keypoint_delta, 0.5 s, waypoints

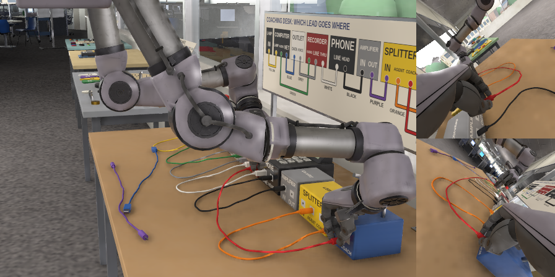R 254 446 928, 8 96 27, -38 -22 90, 5, tips 16 38 123, 21 59 125, 5 57 124, -12 43 55, -28 40 51. L 112 381 1188, 6 97 -21, -24 22 95, 7, tips 15 -36 124, 21 -58 125, 5 -58 125, -12 -43 56, -28 -40 51. Base. Camera 1291, 0 26 97, 100 0 0

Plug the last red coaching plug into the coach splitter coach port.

R498499500505500498503498507t500499500i500501500m500501500r500499501l500500500 L501500500502498494499501507t503478492i499512496m500509495r500501501l500500500 B500501500
